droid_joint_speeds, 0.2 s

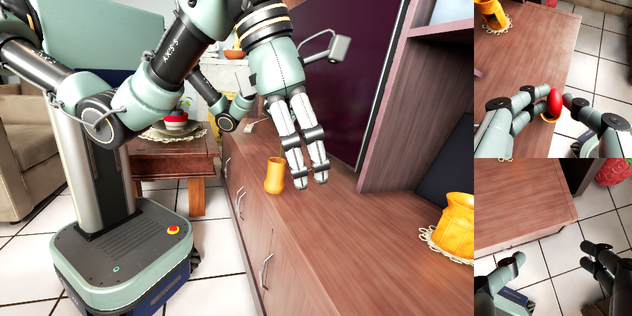R joints 54 -19 80 -10 -112 67, 668 -79 240, 37 12 -92, 49 -87 9, 69, tips 0 -44 145, 12 42 147, -12 43 147. L joints 25 27 126 50 -108 89, 523 231 225, 49 -34 -80, -53 -85 4, 14, tips 0 19 145, 12 -12 146, -12 -13 146. Torso joints 387. Camera 740 -346 346, -50 78 -37, 83 56 5

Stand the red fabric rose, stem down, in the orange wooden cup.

[0.00, 0.00, 0.01, 0.00, 0.00, 0.00, 0.45, 0.000, 0.000, 0.000, 0.000, 0.000, 0.000, 0.000, 0.000, 0.000, -0.23, -0.38, -0.10, -0.56, -0.20, -0.40, 1.00, 0.000, 0.000, 0.000, 0.000, 0.000, 0.000, 0.000, 0.000, 0.000, 0.000]
